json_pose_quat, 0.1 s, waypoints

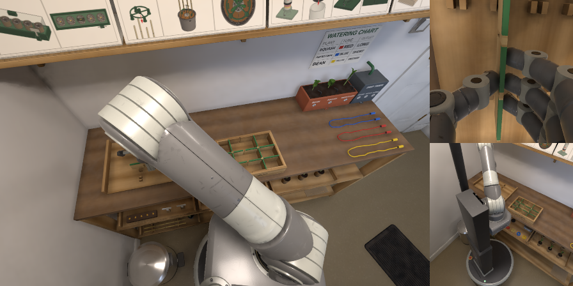R 391 482 81, 11 3 -99, 95 29 12, 0, tips 0 -13 176, 30 10 178, 0 10 178, -30 10 178. Base. Head 5 58. Camera 9 163 885, 53 5 -85, 9 -100 0
{"arm": {"position": [0.391, 0.482, 0.081], "rotation": [0.036, 0.593, 0.803, 0.047], "gripper": 0.000, "thumb": [0.000, -0.013, 0.176], "index": [0.030, 0.010, 0.178], "middle": [0.000, 0.010, 0.178], "ring": [-0.030, 0.010, 0.178]}, "base": [0.000, 0.000, 0.000], "head": [0.088, 1.012]}

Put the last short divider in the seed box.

{"arm": {"position": [0.390, 0.481, 0.099], "thumb": [0.000, 0.008, 0.165], "index": [0.030, -0.001, 0.174], "middle": [0.000, 0.000, 0.173], "ring": [-0.030, -0.001, 0.174]}, "head": [0.105, 1.013]}
